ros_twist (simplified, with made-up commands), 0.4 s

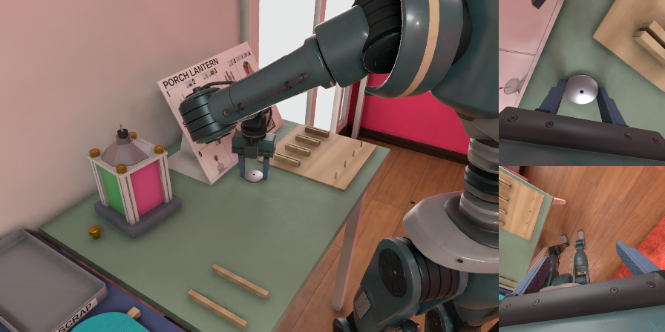R 357 -215 416, 0 0 -100, 0 -100 0, 110. L 408 353 4, 0 0 -100, -36 -93 0, 53. Base. Camera -458 493 614, 82 -12 -55, -15 -99 0

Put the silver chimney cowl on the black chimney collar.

right_twist: {linear: {x: 0.000, y: 0.000, z: 0.000}, angular: {x: 0.00, y: 0.00, z: 0.00}}
right_gripper: {position: 0.110}
left_twist: {linear: {x: -0.003, y: 0.001, z: 0.017}, angular: {x: 0.00, y: 0.00, z: 0.00}}
left_gripper: {position: 0.045}
cmd_vel: {linear: {x: 0.000, y: 0.000}, angular: {z: 0.000}}
